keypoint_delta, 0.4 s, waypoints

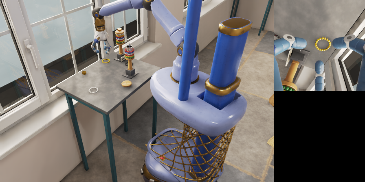R -235 703 1378, 1 100 -1, -74 2 67, 53, tips 0 -34 135, 30 17 135, -30 18 136. Base. Camera 1609, -1 60 80, 100 2 0

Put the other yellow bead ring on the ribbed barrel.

R495564545502502499495500505t500499501i500500501m500500500 B500500500
